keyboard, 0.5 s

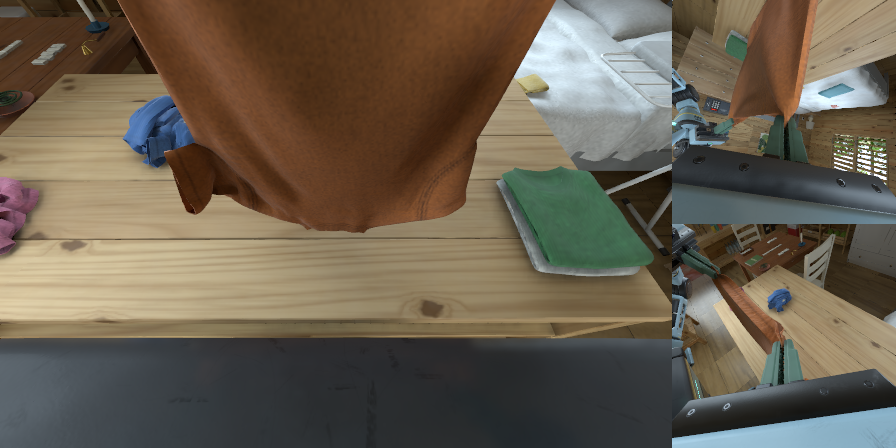R 150 -54 252, -70 58 41, 51 0 86, 4. L -145 -55 251, 70 58 41, -50 -1 86, 4. Base. Head 0 58. Camera 1268, 0 85 53, 100 0 0

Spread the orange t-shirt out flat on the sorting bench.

R> x4 L> x4
